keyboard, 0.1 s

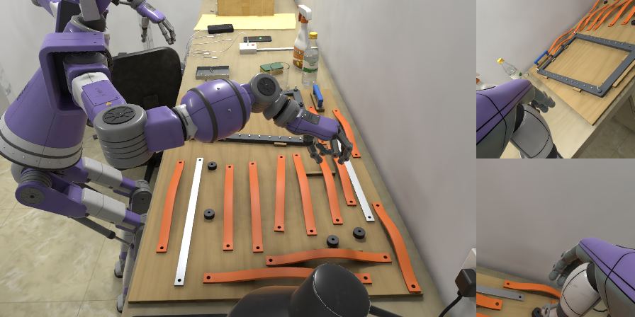R 194 512 667, 31 95 -6, 89 -32 -33, 35, tips 15 22 124, 24 72 125, 7 72 125, -10 40 66. L -334 494 1424, 0 100 0, -96 0 29, 96, tips 15 12 123, 21 -106 124, 4 -106 125, -13 -107 122. Base. Camera 1479, -2 61 79, 100 3 0

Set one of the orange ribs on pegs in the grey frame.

R> a11 f3 s25 i2 e9 j2 x1
